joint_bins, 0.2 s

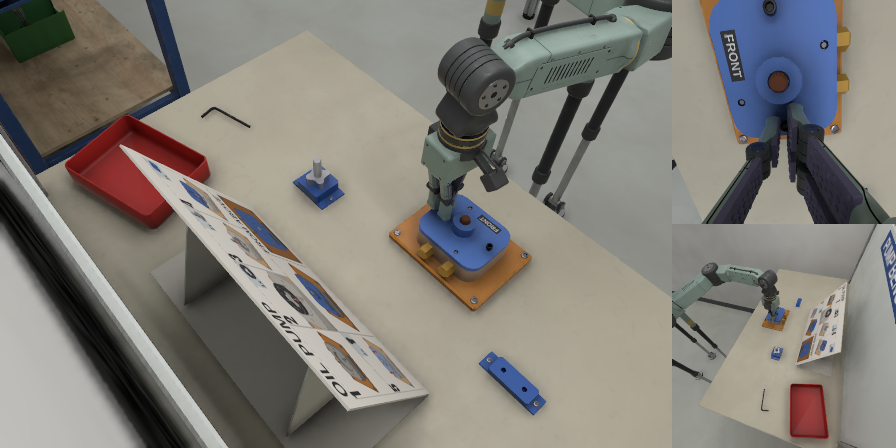R joints -69 103 83 79 -102 -99 84, 737 277 76, 0 0 -100, 100 -9 0, 6. Torso joints 617. Base. Camera 1191 578 766, -36 -45 -82, -78 63 -1

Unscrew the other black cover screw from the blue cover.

127 132 133 128 122 133 41 15 129 128 128 128
